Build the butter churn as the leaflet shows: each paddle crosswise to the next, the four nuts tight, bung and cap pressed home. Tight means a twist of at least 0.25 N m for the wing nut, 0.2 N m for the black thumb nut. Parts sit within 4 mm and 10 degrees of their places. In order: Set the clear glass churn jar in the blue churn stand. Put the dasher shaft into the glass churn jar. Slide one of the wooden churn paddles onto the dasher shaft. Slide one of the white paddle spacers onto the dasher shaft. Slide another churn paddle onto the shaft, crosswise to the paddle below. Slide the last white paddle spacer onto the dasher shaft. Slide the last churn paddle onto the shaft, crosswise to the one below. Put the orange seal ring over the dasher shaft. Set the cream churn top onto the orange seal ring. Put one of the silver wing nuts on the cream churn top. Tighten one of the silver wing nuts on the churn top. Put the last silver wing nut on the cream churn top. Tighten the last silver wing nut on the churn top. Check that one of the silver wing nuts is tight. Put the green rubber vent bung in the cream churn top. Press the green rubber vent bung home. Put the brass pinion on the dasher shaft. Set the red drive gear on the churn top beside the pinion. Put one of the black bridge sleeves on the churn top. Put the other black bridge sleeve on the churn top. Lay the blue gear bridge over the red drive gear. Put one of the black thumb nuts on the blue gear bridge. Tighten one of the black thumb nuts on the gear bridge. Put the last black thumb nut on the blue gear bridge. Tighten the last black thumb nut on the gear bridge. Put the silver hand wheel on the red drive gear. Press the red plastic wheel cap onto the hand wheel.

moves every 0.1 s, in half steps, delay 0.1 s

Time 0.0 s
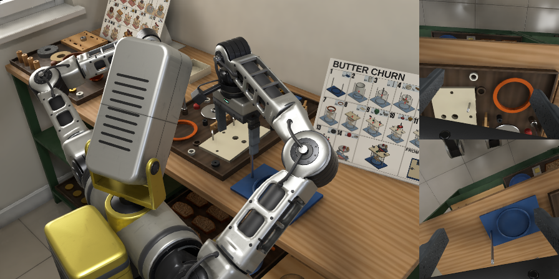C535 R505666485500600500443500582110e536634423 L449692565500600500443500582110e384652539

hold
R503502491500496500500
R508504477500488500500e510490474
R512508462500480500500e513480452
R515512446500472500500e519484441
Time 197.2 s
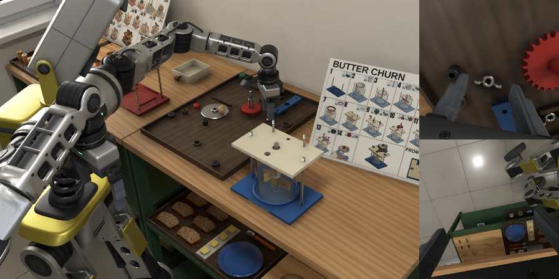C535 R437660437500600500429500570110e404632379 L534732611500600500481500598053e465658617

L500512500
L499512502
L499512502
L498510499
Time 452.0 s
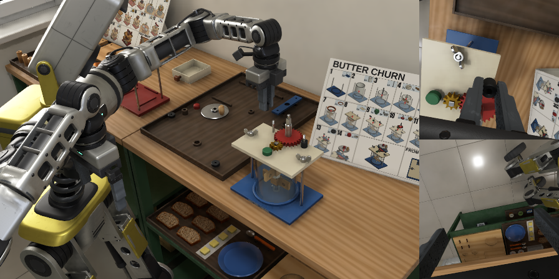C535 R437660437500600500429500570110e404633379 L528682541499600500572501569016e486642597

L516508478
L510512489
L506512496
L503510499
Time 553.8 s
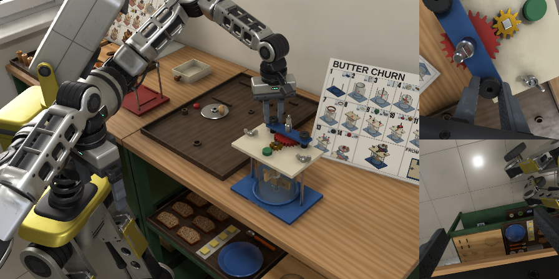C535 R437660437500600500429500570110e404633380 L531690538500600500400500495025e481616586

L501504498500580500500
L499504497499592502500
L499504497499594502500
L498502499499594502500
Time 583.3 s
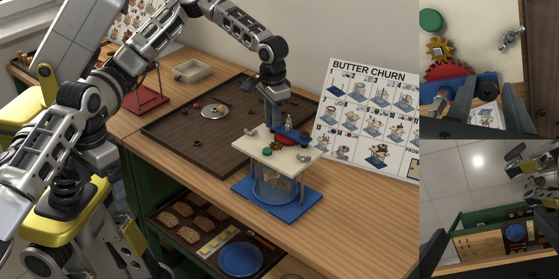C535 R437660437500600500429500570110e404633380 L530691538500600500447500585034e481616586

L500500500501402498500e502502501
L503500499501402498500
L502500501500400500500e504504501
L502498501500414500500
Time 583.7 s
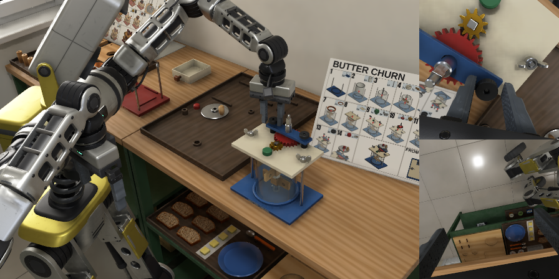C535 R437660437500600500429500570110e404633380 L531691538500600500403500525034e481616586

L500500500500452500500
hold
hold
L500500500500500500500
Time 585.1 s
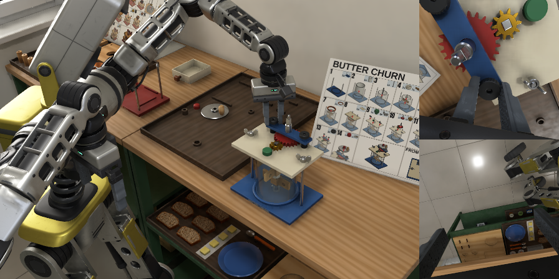C535 R437660437500600500429500570110e404633380 L531691538500600500400500495025e481616586

hold
L496500501502512501504
L496502501502548501500
L496502501499580502500
L496502501499592502500
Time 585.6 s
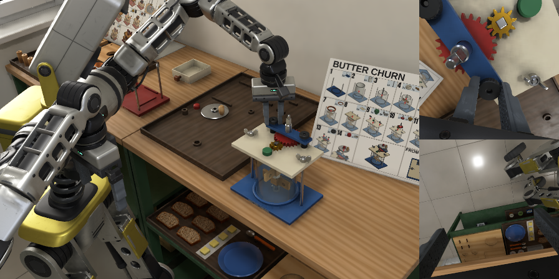C535 R437660437500600500429500570110e404633380 L531691538501600500402500519025e481617587

L496502501499594502500
L496502501501596503500
L496504501501596503500
L496502501501594503500
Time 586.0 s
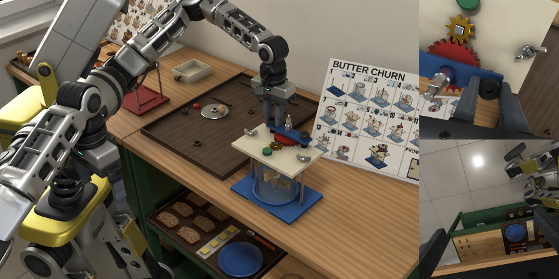C535 R437660437500600500429500570110e404633380 L531691538501600500438500579025e482621589

L496502501501594503500
L496502501501596503500
L496502501501596503500
L496502501501596503500
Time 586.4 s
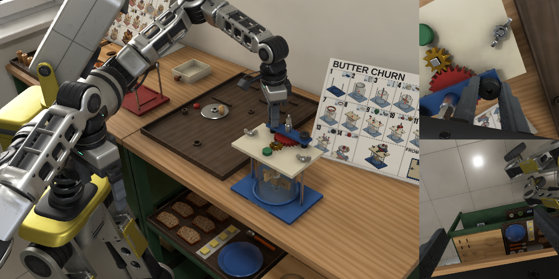C535 R437660437500600500429500570110e404633380 L531691538500600500505500600025e483623591

L496504501501594503500
L496502501501594503500
L496502501501596503500
L496502501500596500500
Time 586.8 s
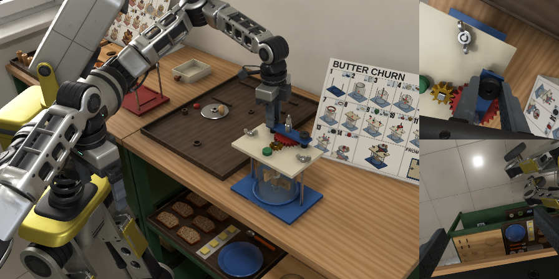C535 R437660437500600500429500570110e404633380 L531691538500600500570500572025e484626591

L496502501500594500500
L496502501501594503500
L497502501501596503500
L497502501499596502500
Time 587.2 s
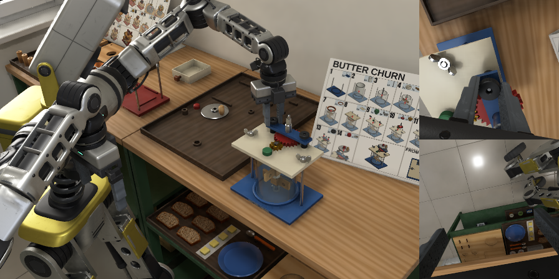C535 R437660437500600500429500570110e404633380 L531691538500600500600500508025e484627592

L497502501499594502500
L497502501500594500500
L497502501500594500500
L497502501502594501500
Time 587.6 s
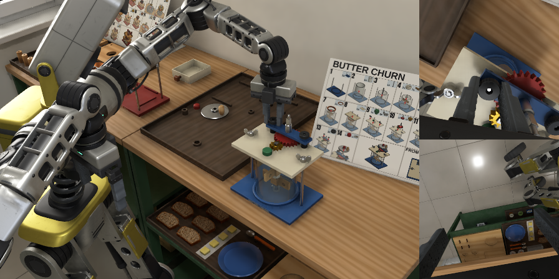C535 R437660437500600500429500570110e404633380 L531691538500600500580500439025e484629593

L497502501502594501500
L497502501499594502500
L497502501499594502500
L497502501501594503500
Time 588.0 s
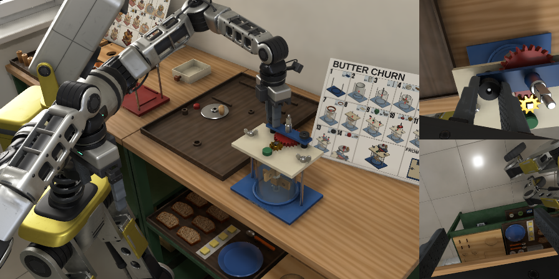C535 R437660437500600500429500570110e404633380 L531691538500600500520500402025e485630593

L497502501502582501500
L497502501500546500500
hold
hold
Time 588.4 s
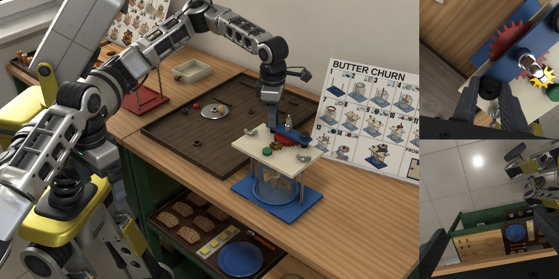C535 R437660437500600500429500570110e404633380 L531691538500600500473500404025e485631593

L500500500500500500515
L500500500500500500508
hold
L500500500500492500500
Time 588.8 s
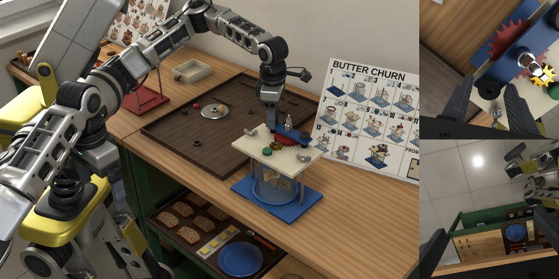C535 R437660437500600500429500570110e404633380 L531691538500600500473501404033e485631593

L498500499499480502500e496484494
L498498499500452500500
L500498500500422500500
L500500500500408500500
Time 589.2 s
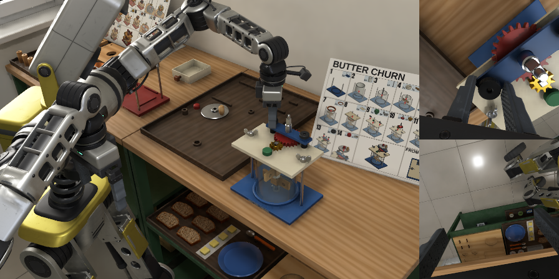C535 R437660437500600500429500570110e404633380 L531691538500600500500500400033e484628592

L502500501500404500500
L500500500500402500500
L501498498500402500500
L498500499502402501500
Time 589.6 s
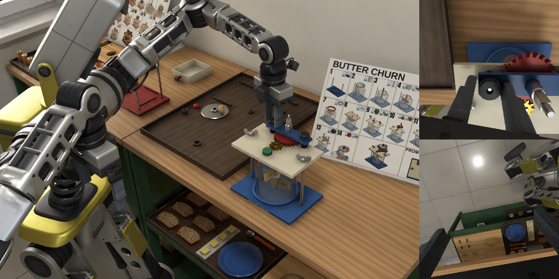C535 R437660437500600500429500570110e404633380 L531691538500600500567500426033e483625591

L500500500502404501500
L500500500500432500500
L500500500501472498500
hold
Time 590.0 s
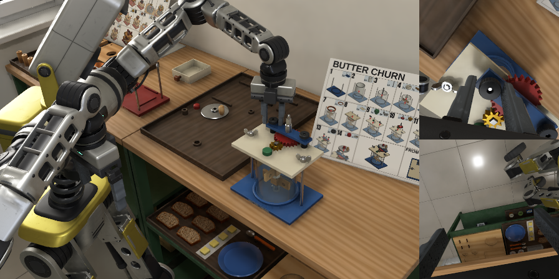C535 R437660437500600500429500570110e404633380 L531691538500600500597500476033e483623590

L500500500
L500500500500500500467
hold
L497500501499502502500
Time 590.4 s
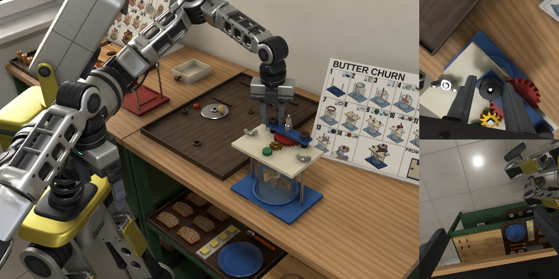C535 R437660437500600500429500570110e404633380 L531691538500600501597500476025e483623590

hold
hold
hold
L497500501499512502500
L497500501499522502500
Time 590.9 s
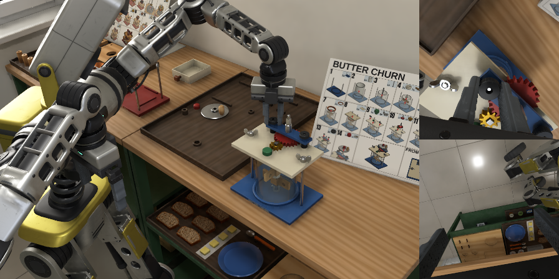C535 R437660437500600500429500570110e404633380 L531691538500600500597500475025e483623590

L497500501500526500500
L497500501502528501500
L497500501502528501500
L497500501499528502500
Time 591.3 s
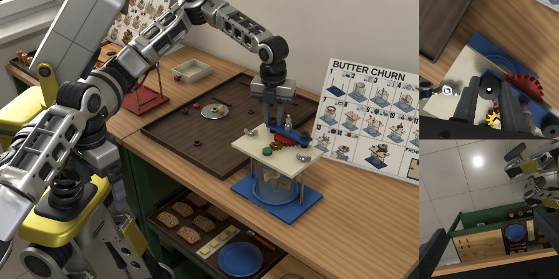C535 R437660437500600500429500570110e404633380 L531691538500600500590500457025e483624590

L497500501499528502500
L497500501502526501500
L497500501502520501500
L497500501500516500500
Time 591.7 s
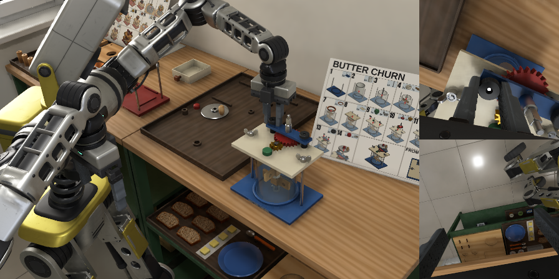C535 R437660437500600500429500570110e404633380 L531691538500600500581500441025e483624591

L497500501499512502500
L497500501499510502500
L499500502500512500500
L499500502502512501500
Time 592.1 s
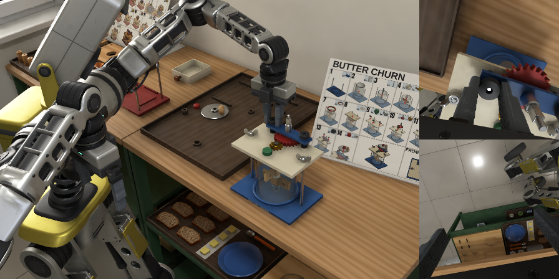C535 R437660437500600500429500570110e404633380 L531691538500600500577500436025e483624591

L499500502500512500500
L500500500500500500500
hold
hold
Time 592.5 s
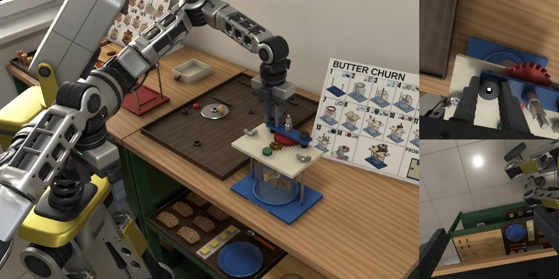C535 R437660437500600500429500570110e404633380 L531691538500600500574500433025e483625591

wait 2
L500500500500502500500
L500500500500506500500
L500500500500508500500
L500500500500510500500
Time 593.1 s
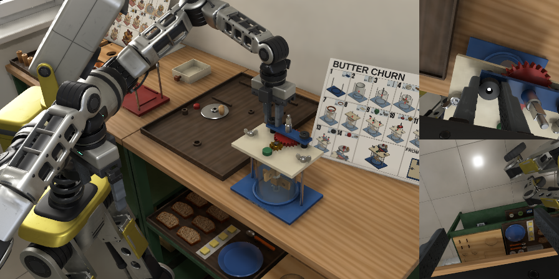C535 R437660437500600500429500570110e404633380 L531691538500600500573500432025e483625591

L500500500500510500500
L500500500500510500500
L500500500500508500500
hold
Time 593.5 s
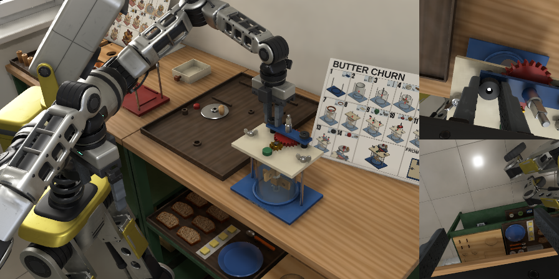C535 R437660437500600500429500570110e404633380 L531691538500600500570500428025e483625591

hold
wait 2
L500500500500502500514
L500500500500502500511
hold
